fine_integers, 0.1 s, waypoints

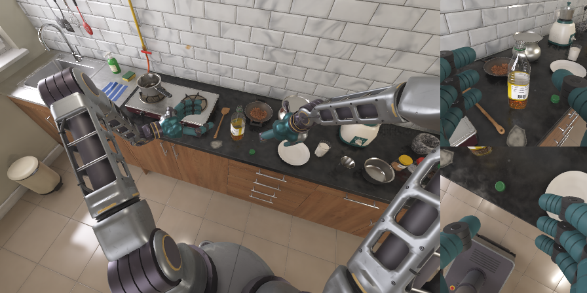R 732 -44 291, 33 22 -92, 48 -87 -4, 89, tips 0 -68 232, 37 49 234, 0 49 234, -37 49 234. L 746 358 300, 74 -67 -13, -67 -74 0, 115, tips 0 76 232, 37 -68 234, 0 -68 234, -37 -68 234. Camera 45 25 1136, 54 18 -83, 32 -95 0
73243,-4441,29073,-28628,-7267,-5694,8861,0,-6756,23189,3685,4935,23448,0,4935,23448,-3685,4935,23448,74630,35787,30010,19179,-7359,16887,11499,0,7564,23193,3685,-6764,23446,0,-6764,23446,-3685,-6765,23446

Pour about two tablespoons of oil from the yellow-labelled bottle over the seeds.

75476,-994,26811,-29809,-6965,-3931,7172,0,-5556,23189,3685,4476,23441,0,4476,23441,-3685,4476,23441,76918,33758,27043,19331,-7350,16826,10937,0,7064,23193,3685,-6564,23446,0,-6564,23446,-3685,-6565,23446
